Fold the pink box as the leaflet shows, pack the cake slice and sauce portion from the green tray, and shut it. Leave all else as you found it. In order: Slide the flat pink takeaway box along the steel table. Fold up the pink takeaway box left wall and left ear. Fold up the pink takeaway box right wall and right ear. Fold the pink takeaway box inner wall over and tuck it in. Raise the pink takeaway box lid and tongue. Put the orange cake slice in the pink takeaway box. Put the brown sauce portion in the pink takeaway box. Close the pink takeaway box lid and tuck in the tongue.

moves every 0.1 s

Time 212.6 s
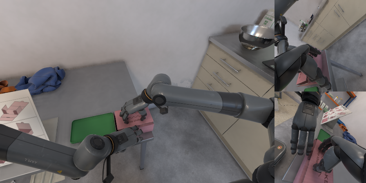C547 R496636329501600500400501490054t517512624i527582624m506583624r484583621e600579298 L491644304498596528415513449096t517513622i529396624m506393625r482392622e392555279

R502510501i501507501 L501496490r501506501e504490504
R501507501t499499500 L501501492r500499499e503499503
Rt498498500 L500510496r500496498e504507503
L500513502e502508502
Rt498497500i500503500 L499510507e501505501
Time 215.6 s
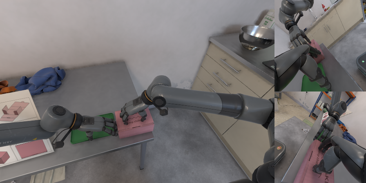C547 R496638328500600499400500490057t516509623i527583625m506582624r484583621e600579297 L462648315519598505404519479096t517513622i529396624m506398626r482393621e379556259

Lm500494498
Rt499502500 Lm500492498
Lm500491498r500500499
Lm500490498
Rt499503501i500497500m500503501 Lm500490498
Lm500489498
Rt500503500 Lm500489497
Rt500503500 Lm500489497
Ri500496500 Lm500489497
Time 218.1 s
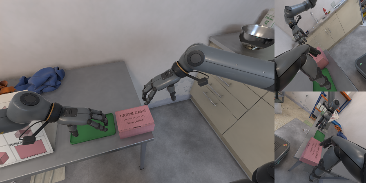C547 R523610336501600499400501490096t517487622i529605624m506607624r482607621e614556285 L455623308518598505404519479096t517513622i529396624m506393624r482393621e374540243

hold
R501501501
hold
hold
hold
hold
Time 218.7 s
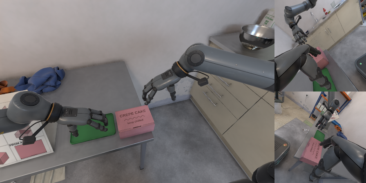C547 R523610336501600499400501490096t517487622i529605624m506607624r482607621e614556285 L455623308518598505404519479096t517513622i529396624m506393624r482393621e374540243

hold
hold
hold
hold
hold
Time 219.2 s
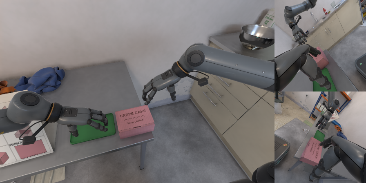C547 R523610336501600499400501490096t517487622i529605624m506607624r482607621e614556285 L455623308518598505404519479096t517513622i529396624m506393624r482393621e374540243

done
